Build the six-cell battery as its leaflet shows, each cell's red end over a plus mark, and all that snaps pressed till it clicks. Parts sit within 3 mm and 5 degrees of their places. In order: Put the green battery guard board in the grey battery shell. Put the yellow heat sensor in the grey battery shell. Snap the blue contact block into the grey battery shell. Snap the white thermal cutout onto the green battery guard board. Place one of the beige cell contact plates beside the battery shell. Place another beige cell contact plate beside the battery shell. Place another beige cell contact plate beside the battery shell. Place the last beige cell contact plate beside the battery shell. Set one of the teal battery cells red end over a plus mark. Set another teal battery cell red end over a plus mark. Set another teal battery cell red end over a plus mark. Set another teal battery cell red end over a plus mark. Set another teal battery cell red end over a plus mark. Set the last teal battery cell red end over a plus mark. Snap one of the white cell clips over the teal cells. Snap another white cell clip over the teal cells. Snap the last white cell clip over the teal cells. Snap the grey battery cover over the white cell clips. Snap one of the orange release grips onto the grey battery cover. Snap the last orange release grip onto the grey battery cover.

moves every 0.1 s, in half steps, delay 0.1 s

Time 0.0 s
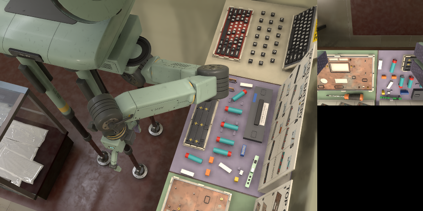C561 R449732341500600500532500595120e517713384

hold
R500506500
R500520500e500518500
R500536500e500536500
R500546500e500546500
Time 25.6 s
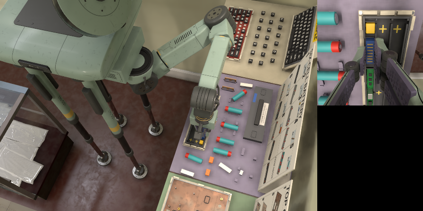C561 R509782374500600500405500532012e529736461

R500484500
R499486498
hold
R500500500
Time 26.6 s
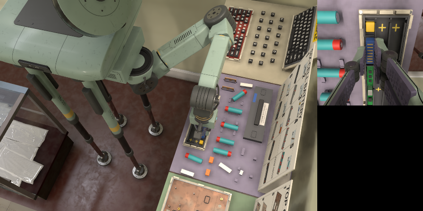C561 R509781374500600501405500532012e529735460

R500510500
R500510500
R500512500
hold
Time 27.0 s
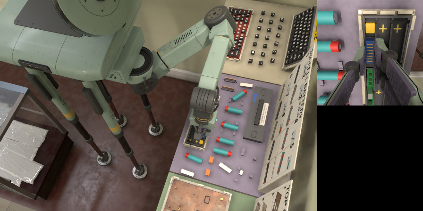C561 R509783374500600501405500532012e529735460

R500502500
R499500498
hold
hold
R499500498498500501514
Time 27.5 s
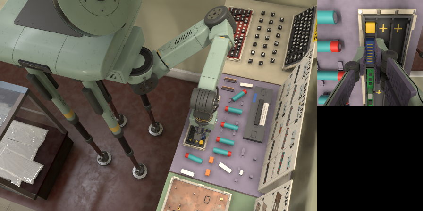C561 R509783374501600502405500532012e529735460

R499500498498500501505
hold
hold
R501494502
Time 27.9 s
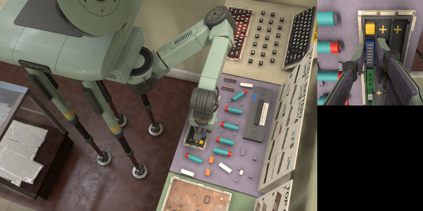C561 R509783374500600501405500533017e529735460

R500480500
R501476497500494500500
R503486497500484500500
R509496491500466500505
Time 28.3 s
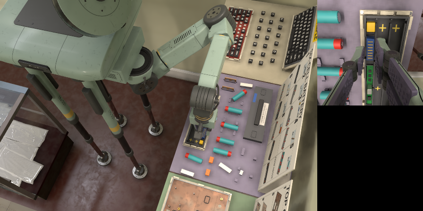C561 R509779373500600501404500527017e528733460

R512500483500444500500e496484491
R516500477500426500500e504494480
R522500470500420500500e514508472
R527500463500416500497e508498470
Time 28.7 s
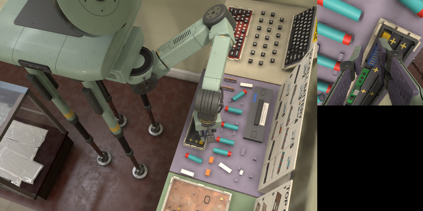C561 R513779369500600501403500476022e529732456

R531500457499416498500e510502465
R534500454499414498500e513506461
R534502454499416498500e514510458
R534500454499416498500e506496460
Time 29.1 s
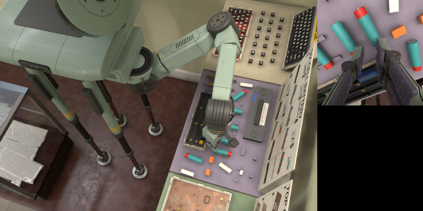C561 R520779359499600501437500423019e532732447

R533500452499416498500e508502459
R534500454499416498500e506500460
R536500453499416498500e506502460
R534498454499416498500e506506455
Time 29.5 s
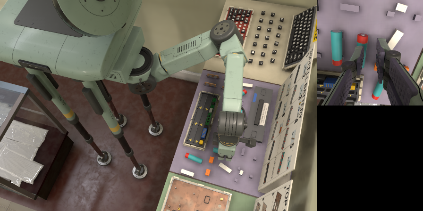C561 R527779350499600501489501401019e533732440

R532500455499416498500e500498461
R533502456499414498500e496492462
R530500460499414498500e502506462
R523502468499420498500e502506471
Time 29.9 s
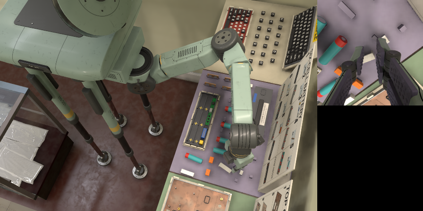C561 R536779339500600501558501418019e534733428

R517508475499424498500
R513508481499436498500
R508508490498454501500
R505506496498476501500
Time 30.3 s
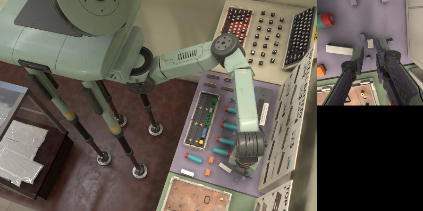C561 R539781335500600500589501454019e533731424

hold
R499500498
hold
hold
